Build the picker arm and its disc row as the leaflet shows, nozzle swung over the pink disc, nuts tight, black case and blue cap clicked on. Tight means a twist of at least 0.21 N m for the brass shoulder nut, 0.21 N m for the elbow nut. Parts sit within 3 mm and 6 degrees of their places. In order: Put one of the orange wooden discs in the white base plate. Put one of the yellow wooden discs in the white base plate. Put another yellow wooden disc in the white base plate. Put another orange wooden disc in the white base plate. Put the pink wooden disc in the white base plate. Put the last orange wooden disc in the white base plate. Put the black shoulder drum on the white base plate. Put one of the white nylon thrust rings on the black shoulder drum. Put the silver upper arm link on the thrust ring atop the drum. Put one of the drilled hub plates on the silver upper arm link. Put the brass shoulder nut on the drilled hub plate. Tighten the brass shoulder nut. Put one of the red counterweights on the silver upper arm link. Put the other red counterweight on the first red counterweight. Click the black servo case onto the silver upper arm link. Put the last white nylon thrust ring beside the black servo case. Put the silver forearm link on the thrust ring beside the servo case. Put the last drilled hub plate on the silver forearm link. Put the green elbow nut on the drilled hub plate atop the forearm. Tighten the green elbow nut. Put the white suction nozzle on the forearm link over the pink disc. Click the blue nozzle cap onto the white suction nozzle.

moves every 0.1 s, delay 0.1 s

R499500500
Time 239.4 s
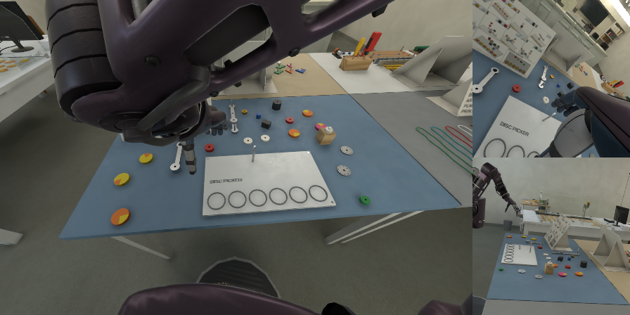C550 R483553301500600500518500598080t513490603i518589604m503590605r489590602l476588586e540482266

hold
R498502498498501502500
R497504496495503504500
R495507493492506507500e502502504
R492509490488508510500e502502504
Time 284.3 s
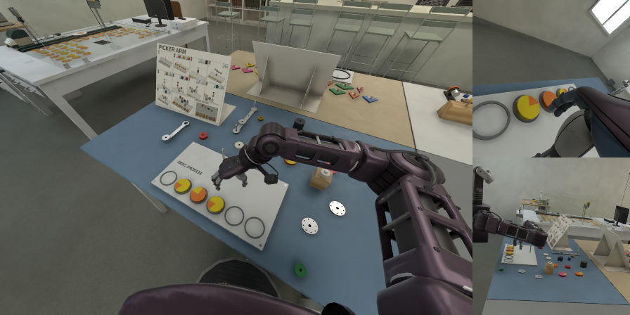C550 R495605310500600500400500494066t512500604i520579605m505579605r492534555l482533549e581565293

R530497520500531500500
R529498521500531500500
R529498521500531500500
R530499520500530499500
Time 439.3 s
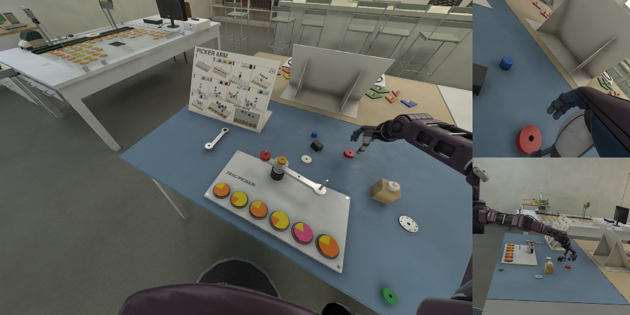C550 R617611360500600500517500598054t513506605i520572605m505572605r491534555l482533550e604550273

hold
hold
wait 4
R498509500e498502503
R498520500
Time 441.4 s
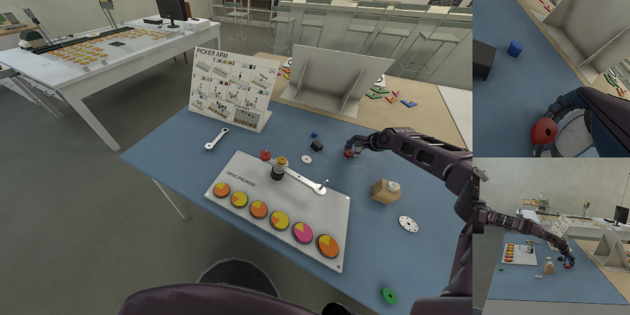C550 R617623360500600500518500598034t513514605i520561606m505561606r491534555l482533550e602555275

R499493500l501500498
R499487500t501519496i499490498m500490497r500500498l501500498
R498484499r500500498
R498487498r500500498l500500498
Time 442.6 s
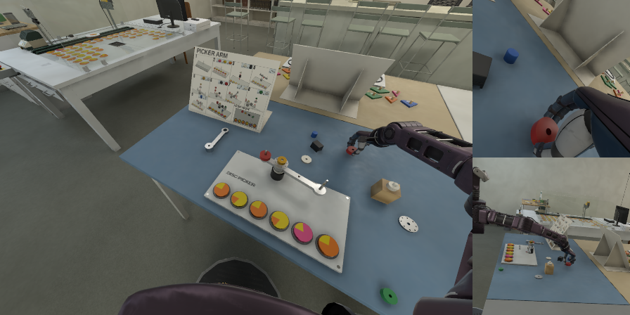C550 R617617360500600500517500598031t513516605i520560605m506560605r492534548l482534544e603552274

R487452496m499490497r500501499l500501499e505470490
R478449494
R468453493
R460460492
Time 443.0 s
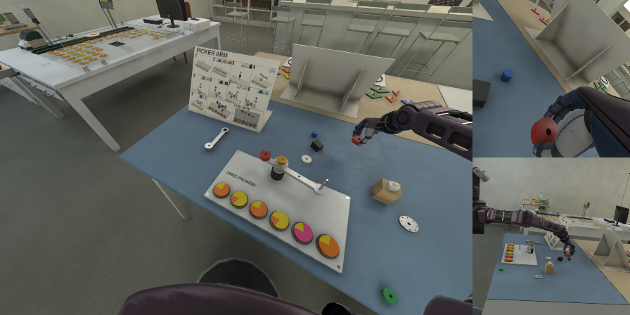C550 R612600359500600501518499598031t513516605i520560605m505560605r492535547l482535543e605541270

R452468491
R447476490
R444483489e495482501
R442489489
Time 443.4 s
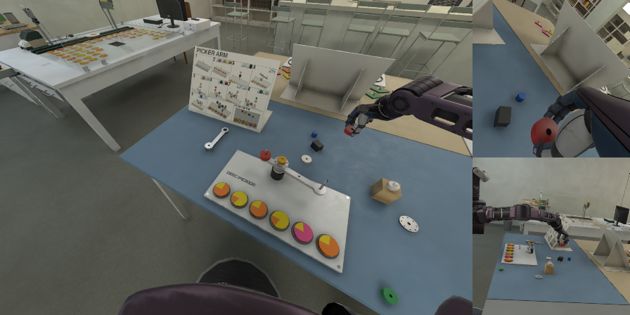C550 R594586355500600501518499598031t513516605i520560605m505560605r492535547l482535543e605533267

R441495489
R441497489
R442499489e485489516
R443500489e482489519
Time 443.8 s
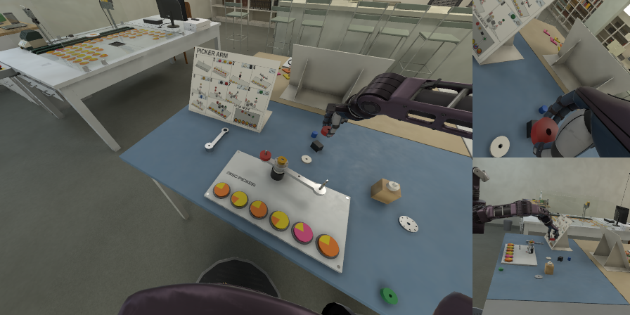C550 R574584351501600501518499598031t513516605i520560605m505560605r492535547l482535543e602527270

R442501489e479489521
R441502489e476491524
R441503489e472491525
R444505489
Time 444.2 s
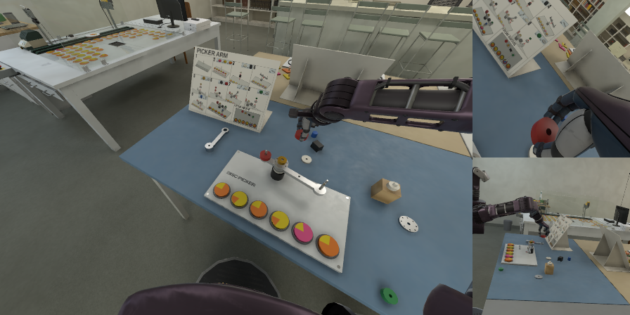C550 R548585346500600501518499598031t513516605i520560605m505560605r492535547l482535543e593523279

R449508490
R459512491
R472515494
R484512496
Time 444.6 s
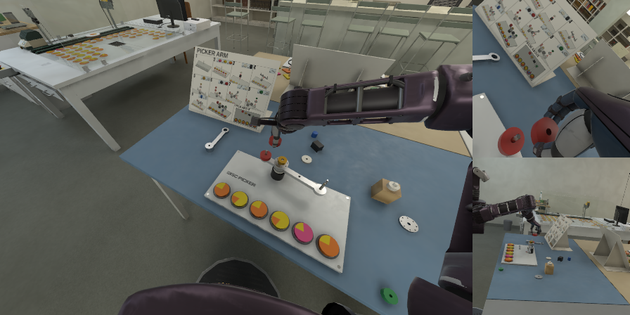C550 R528588342500600500518500598031t513516605i520560605m505560605r492535547l482535543e581522289

R493506498
hold
hold
hold
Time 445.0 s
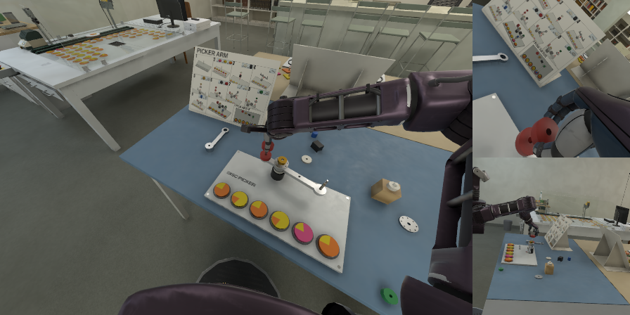C550 R524592341500600500518500598031t513516605i520559605m505560605r492535547l482535543e578524291

R499503500
R499508501t500519495r500501500
R499509500
R499507500e498502502
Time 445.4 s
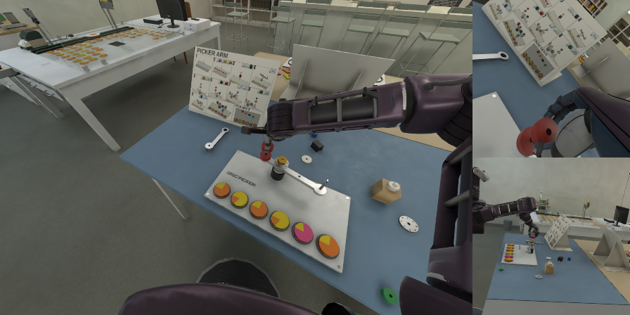C550 R524593341500600500518500598031t513516605i520559605m505560605r492536547l482535543e578525292

R499505499e498500501
R499503499
R498502499
R498502499
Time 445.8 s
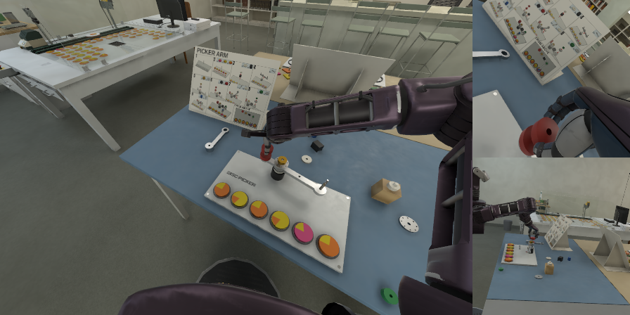C550 R524596342500600500518500598031t513516604i520560605m505560605r492536547l482535543e578526292

hold
R499500499
hold
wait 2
R499504500
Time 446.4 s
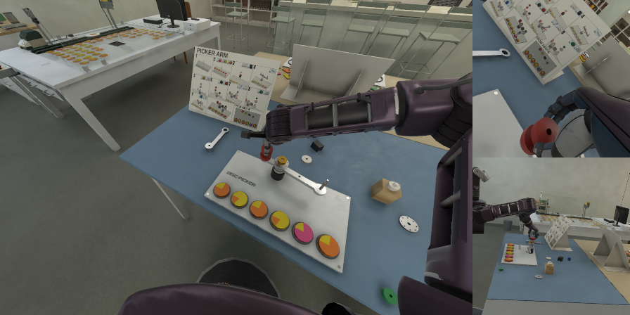C550 R524597341500600500518500598031t513516604i520560605m505560605r492536547l482535543e578526293

R499508499
R498509499
R498508499t500514497i499493498m501493498
R499505499t500505499i500498499m500497499
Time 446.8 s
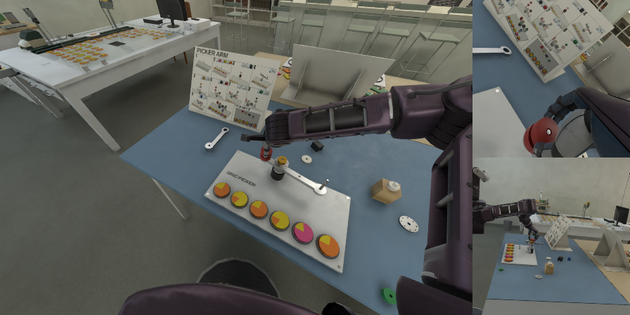C550 R524600342500600500518500598031t513516604i520560605m505560605r492536547l482535543e578528293

R499502499t500499500i500501500m500501500
Rt500497500i500503500m499503500
Rt500495500i500505500m500505500
Rt500492500i500510500m500509500r500498502l500500501
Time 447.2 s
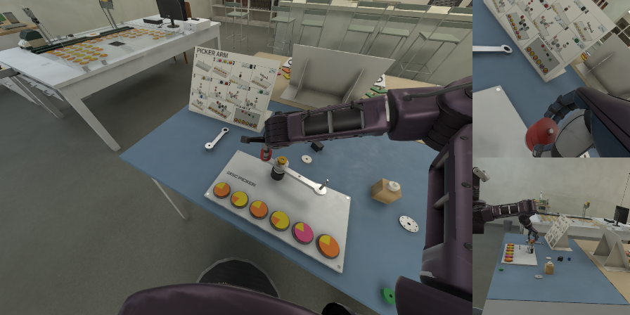C550 R524601342500600500518500598036t512513604i520562605m504562606r492536547l482535543e578529294

Rt500496500i500507500m501507500r500497503l500498505
Rr500498505l500499503
R499497499
R500486500r500500503l501499502
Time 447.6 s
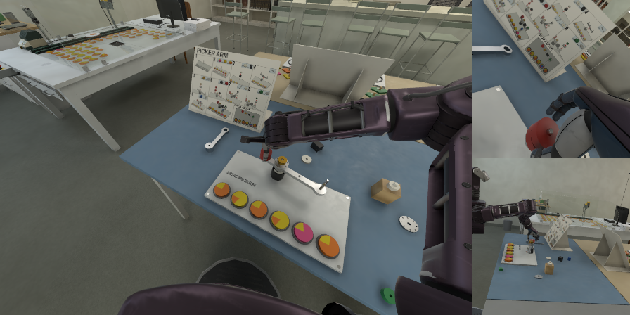C550 R524601342500600500518500598049t512508604i520570605m505570606r492533551l481534546e578529294

R503475501t500502500m500499500r500500504l501499504
R517472507500503500500t501507500i500497500m500497499r500500503l501499503e511484487
R533477514500506500500t500503500m500497500l500500502e517488484
R544485518500512500500t500507499i500496500m500496499e517495486
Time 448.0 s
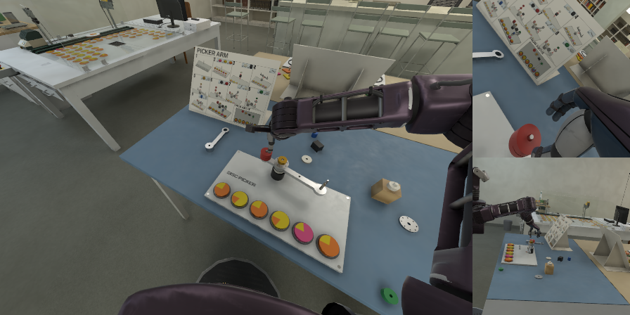C550 R529592344500600500520500598043t513512604i520568605m505568605r492533555l482532550e580525291

R547492520500516500500t500499500i500499500m500499500e514501490
R547496521500519500500e510503493
R547498521500520499500e507504496
R547499520500520499500e505505498
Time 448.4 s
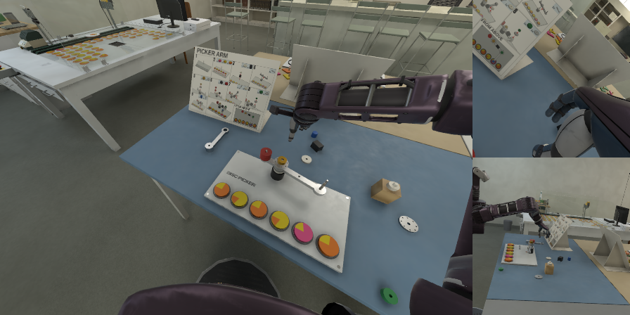C550 R548589352499600500542500591041t513513604i520566605m505566605r492534555l482533550e586524286

R547500519500520499500e503506500
R547504519501520499500e500509504
R546508520501520499500
R544515519501520500500
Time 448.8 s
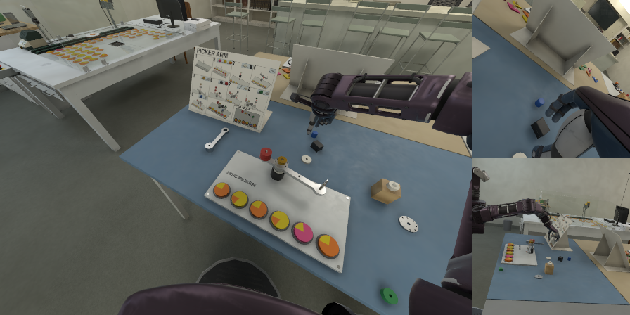C550 R566590360500600500563500578042t513512604i520566605m505567605r492534555l482533550e587527286

R540523517500521500500
R530530513500520499500
R519533509500519499500
R510529504501515499500
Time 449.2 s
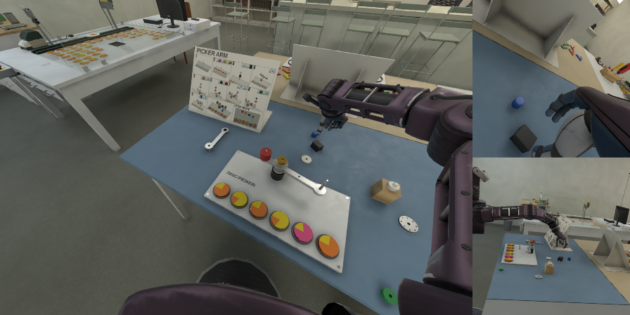C550 R583600368499600499584501554042t513512604i520566605m505567605r492534555l482533550e584536291

R503523501501510499500
R500513500
hold
hold
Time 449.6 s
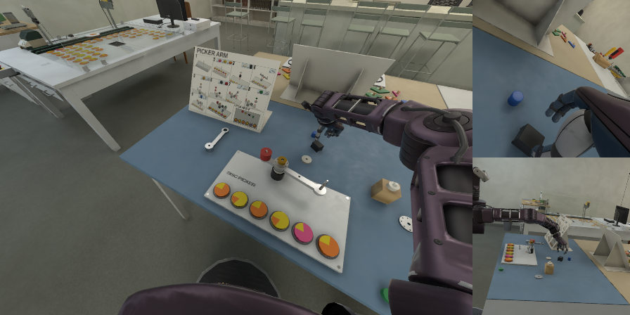C550 R585608368500600500590500543042t513512604i520566605m505567605r492534555l482533550e580543295

hold
R498510499e497503502
R498520499500499500500
R498524499
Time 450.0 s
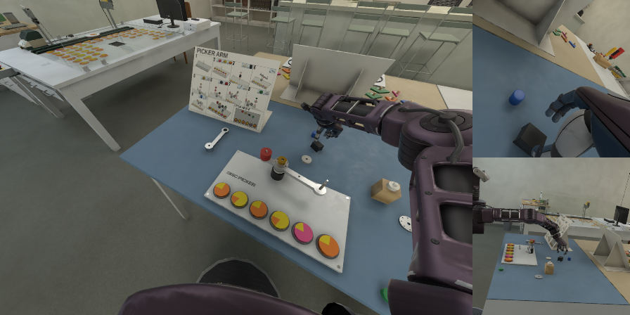C550 R585611369500600500590500543042t513512604i520566605m505567605r492534555l482533550e580543295

R499521499t500505500i500495500m500495500
R499515499
R499509499i500495500m500495500
Rt500504500i500495500m500495500
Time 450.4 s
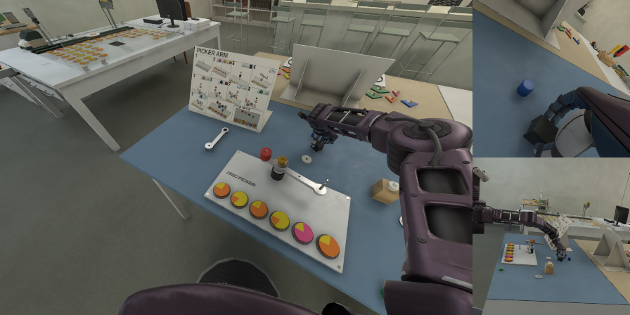C550 R585619368500600500590500544034t513516604i520562605m505562605r492534555l482533550e579548296

Rt500504500i500495500m500495500
Rt500504500i500495500m500495500
Rt500504500i500495500m500495500
Rt500501500i500499500m500499500
R499500499t501512497i499495498m500496498r500500499l500500499
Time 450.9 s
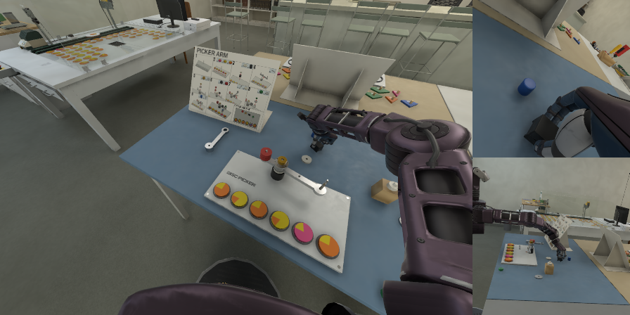C550 R585619368500600500590500544025t513519605i520556606m505557606r492534555l482533550e578549296

Rt502523493i498490497m499491496r500500497l501500498
R499499499t503530488i498487495m499487494
R499497499t503528490i498486496l501500498
R499493499t503528489i498485495m500486494r500500498l500500498
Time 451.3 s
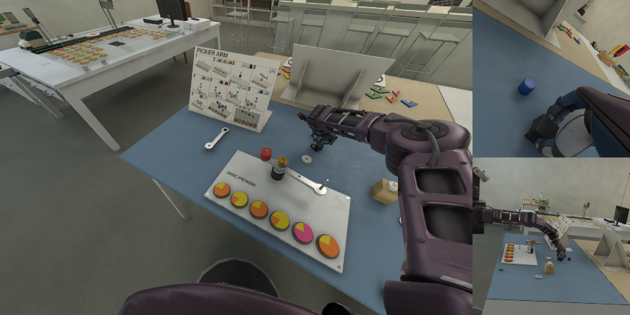C550 R585619368500600500590500544022t513522604i520557605m505556605r492534553l483533548e578549296

R499488499r500500498l500500498
R499484500t502528489r500500498l500500498
R499488500
Rr500500498l500501498
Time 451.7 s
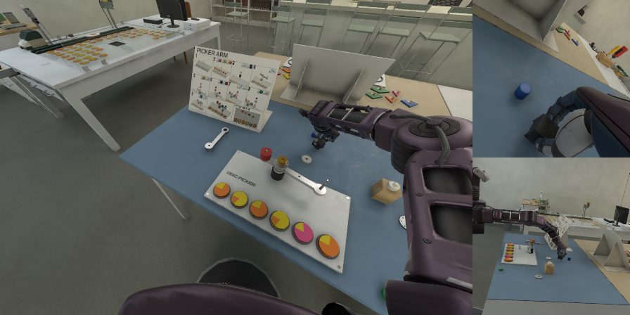C550 R585615369500600500590500544022t513522604i519556605m505556605r492533551l482533546e579547296

hold
R499499499
Rr499501499l500501499
R499492499500499500500
R498480498500498500500
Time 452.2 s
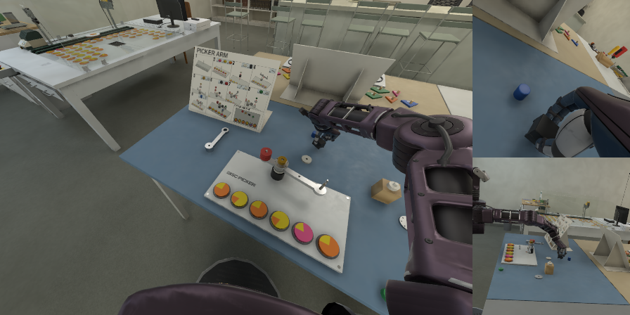C550 R585614368500600500590500544022t513522604i519556605m505556605r492534549l482534544e579546296

R495467494500496500500r500501499l500501499e509477492
R490458488500493500500e513467486
R484457479500491499500
R477462471500491500500
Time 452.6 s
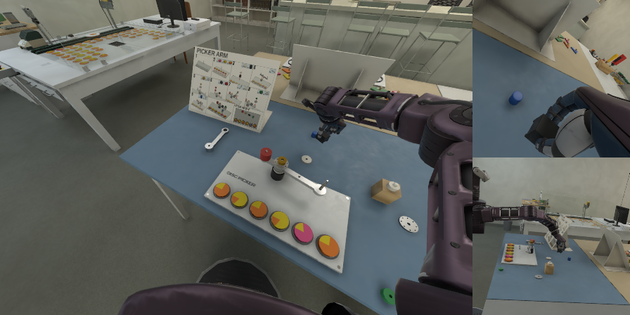C550 R583601365500600500586500551022t513522604i519556605m505556605r492535548l482535543e583538292

R472472464500491500500e517473477
R469482459500491500500i499485495r500501499e511471479
R466490456499491500500e508475481
R465496455499491500500e503477485
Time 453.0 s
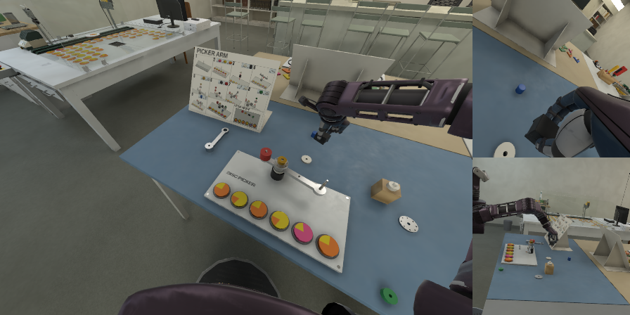C550 R572591351501600501579499561022t513522604i520556605m505556605r492535547l482535543e589526284

R466500455499491501500e500479488
R466502455499491501500e497481491
R467505457499491500500e493482495
R470508461499491500500e491486499
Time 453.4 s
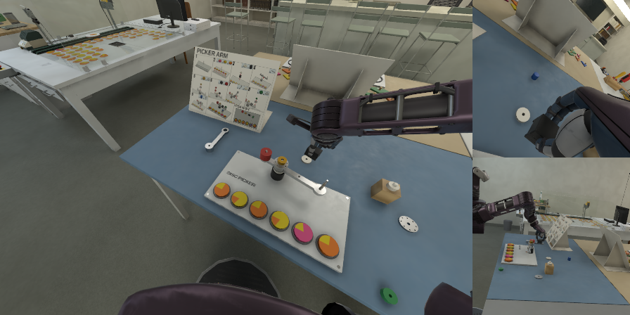C550 R559591333500600501570499571022t513522604i520556605m506556605r492536547l482535543e590517278

R475511469499492500500
R482514478499494500500
R490512488
R495507495499499501500
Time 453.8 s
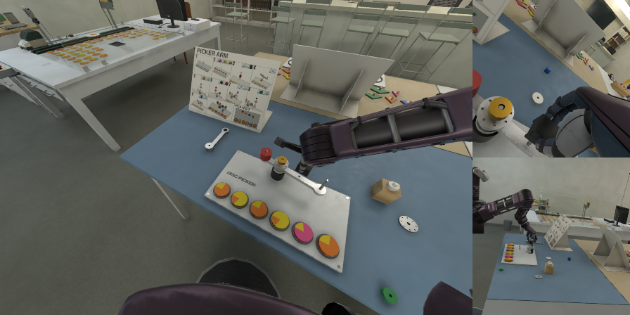C550 R550596321501600501563499578022t513522604i520556605m506556605r492536547l482535543e587514280

hold
R499500499
hold
hold
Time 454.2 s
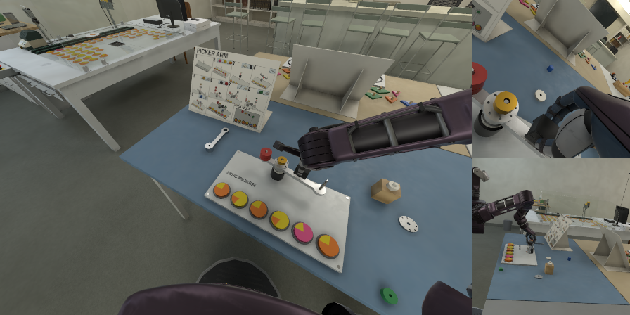C550 R550597320500600500563500578022t513522604i520556605m506556605r492536547l482535543e587515280

hold
R499500500
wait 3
R499504500500501499500
R499509500500502499500
R499510500500502500500
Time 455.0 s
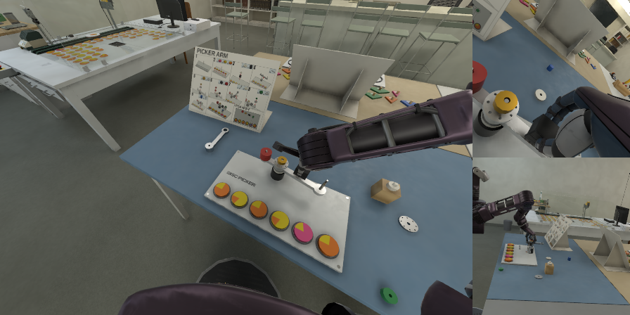C550 R550598321500600500563500577022t513522604i520556605m506556605r492536547l482535543e587516281

R499507500
R499505500
R499504500
R499503500
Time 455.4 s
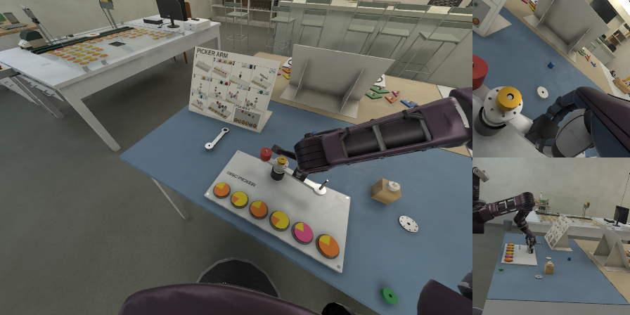C550 R550601321500600500564500576022t513522604i520556605m506556605r492536547l482535543e586518283

R499503499
hold
hold
hold
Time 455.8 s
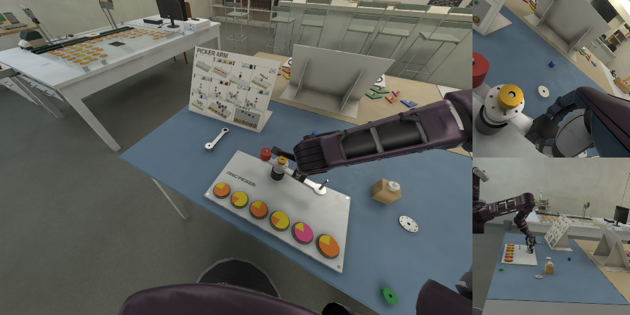C550 R550602321500600500564500576022t513522604i520556605m506556605r492536547l482535543e586519283

R499501500
R499503500
R499504499
R499504499
R499506499
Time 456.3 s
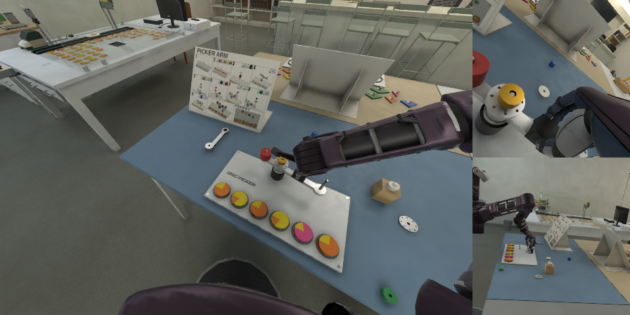C550 R550603321500600500564500577022t512522604i520556605m506556605r492536547l482535543e586520284

R499508499
R499509499t504528489m499486495
R499510499
R499510500e496503504
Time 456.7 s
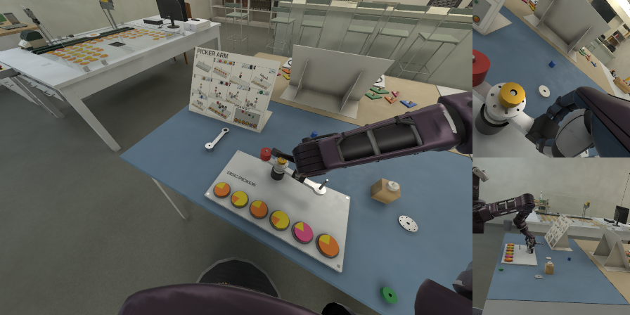C550 R550604321500600501564499576022t512522604i520556605m505556604r492536547l482535543e587521285

R499509500e496503504
R499506500
R499504500
R499501500
